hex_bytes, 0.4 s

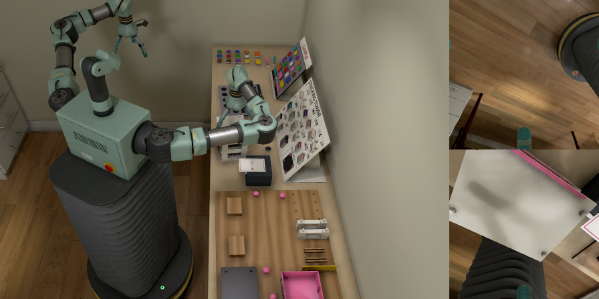R 71 1199 1275, 0 100 1, 16 1 -99, 142, tips 0 -93 141, 80 46 140, -80 45 140. L -425 1082 1629, 0 100 0, 88 0 -48, 142, tips 0 82 147, 71 -41 147, -71 -41 147. Base. Camera 1391, 2 74 67, 100 -2 0

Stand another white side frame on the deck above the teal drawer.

81681D7F28008008000008008008008008008008008008008008057FF800800800000800800800800800800800800800800800800
